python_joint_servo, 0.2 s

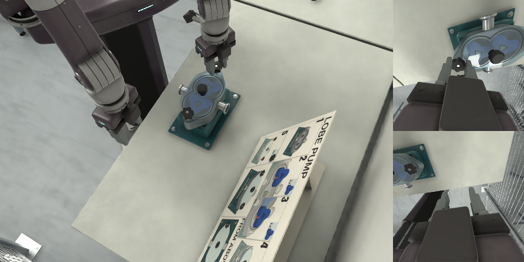R joints -18 20 34 96 0 31 -22, 414 -74 232, 0 0 -100, 65 -76 0, 49. L joints 5 4 66 110 -15 -1 24, 267 207 137, 0 0 -100, 24 -97 0, 32. Torso joints 891. Base. Camera 852 -23 943, -46 11 -88, 38 92 -8
right.servo_j([-0.314, 0.345, 0.586, 1.672, 0.001, 0.536, -0.390])
right.gripper.move(0.049)
left.servo_j([0.090, 0.078, 1.156, 1.917, -0.259, -0.011, 0.411])
left.gripper.move(0.032)
torso.move(0.891)
base.move(0.000, 0.000, 0.000)

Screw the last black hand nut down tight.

left.servo_j([0.091, 0.081, 1.151, 1.919, -0.259, -0.011, 0.412])
left.gripper.move(0.049)
base.move(0.000, 0.000, -0.001)
